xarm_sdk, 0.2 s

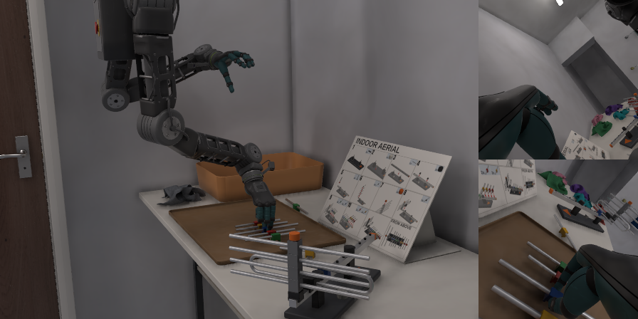R 346 -167 31, 0 0 -100, 8 -100 0, 3, tips 15 34 124, 16 60 125, 7 43 72, -10 40 65. L 359 121 459, 25 -66 -71, -24 67 -70, 96, tips 15 12 123, 21 -106 124, 4 -106 125, -13 -107 122. Base. Camera -186 -1776 579, 27 94 -20, 96 -28 -4
right.set_servo_cartesian([346.4, -167.3, 31.1, 179.8, -0.2, 4.4])
right.set_gripper_position(26)
right.move_thumb(14.9, 33.6, 124.2)
right.move_index(15.6, 59.8, 125.4)
right.move_middle(6.7, 43.3, 72.5)
right.move_ring(-9.7, 40.4, 64.7)
left.set_servo_cartesian([358.9, 121.3, 459.2, -135.3, 0.2, -159.8])
left.set_gripper_position(850)
left.move_thumb(15.1, 12.0, 123.1)
left.move_index(21.1, -105.7, 124.2)
left.move_middle(4.0, -106.2, 125.3)
left.move_ring(-12.5, -106.9, 121.5)
base.move(0.0, 0.0, 0.0)

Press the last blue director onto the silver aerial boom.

right.set_servo_cartesian([346.6, -167.2, 31.2, 179.8, -0.2, 4.4])
right.set_gripper_position(0)
right.move_thumb(17.1, 52.8, 117.5)
right.move_index(18.5, 41.6, 118.5)
right.move_middle(6.7, 43.3, 69.5)
right.move_ring(-9.7, 40.4, 61.7)
left.set_servo_cartesian([358.8, 121.5, 459.0, -135.3, 0.2, -159.8])
base.move(0.1, 0.0, 0.0)
